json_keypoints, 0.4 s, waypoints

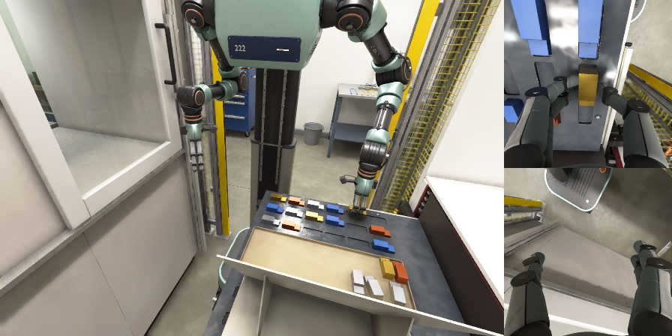R 205 -222 193, 0 0 -100, 85 52 0, 126, tips 0 -75 146, 12 74 147, -12 74 147. L 105 391 45, 0 0 -100, -100 -3 0, 20, tips 0 18 145, 12 -19 146, -12 -19 147. Base. Camera 888 231 620, -82 -27 -51, -33 94 2
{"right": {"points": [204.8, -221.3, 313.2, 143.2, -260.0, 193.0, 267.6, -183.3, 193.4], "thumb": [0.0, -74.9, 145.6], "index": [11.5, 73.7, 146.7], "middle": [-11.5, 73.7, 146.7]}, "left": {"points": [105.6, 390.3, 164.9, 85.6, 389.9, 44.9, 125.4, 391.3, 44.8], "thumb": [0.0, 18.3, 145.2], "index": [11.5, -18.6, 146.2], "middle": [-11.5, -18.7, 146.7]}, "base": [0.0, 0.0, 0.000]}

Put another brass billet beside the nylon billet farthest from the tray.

{"right": {"points": [205.1, -221.4, 313.1, 143.5, -260.1, 192.9, 267.9, -183.4, 193.3], "index": [11.5, 73.6, 146.8], "middle": [-11.5, 73.6, 146.8]}, "left": {"points": [107.3, 390.4, 165.4, 94.7, 390.4, 45.4, 119.8, 391.2, 45.4], "thumb": [0.0, 1.3, 138.2], "index": [11.5, -5.6, 141.3], "middle": [-11.5, -4.1, 140.9]}}
